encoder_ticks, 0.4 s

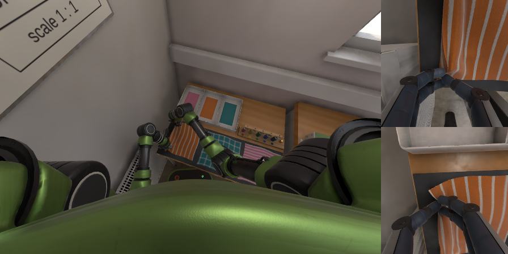R joints -31 10 86 26 -66 135, 490 71 45, 0 -1 -100, -33 -94 1, 0, tips 0 -16 144, 12 -3 145, -12 -3 145. L joints -2 -17 113 39 -109 78, 325 148 44, 0 1 -100, -40 -92 -1, 0, tips 0 4 141, 12 -7 144, -12 -6 144. Torso joints 698. Base. Head -3 66. Camera 92 -2 877, 40 -2 -91, -5 -100 0
1698,2161,3023,2346,1303,3589,0,0,-16,144,12,-3,145,-12,-3,145,2023,1857,3338,2489,811,2932,0,0,4,141,12,-7,144,-12,-6,144,698,0,0,2048,2013,2799

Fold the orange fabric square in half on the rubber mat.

1699,2160,3002,2351,1322,3577,0,0,-14,143,12,-5,144,-12,-3,144,2021,1856,3317,2484,829,2919,0,0,-10,134,12,5,138,-12,6,138,698,0,0,2048,2012,2797
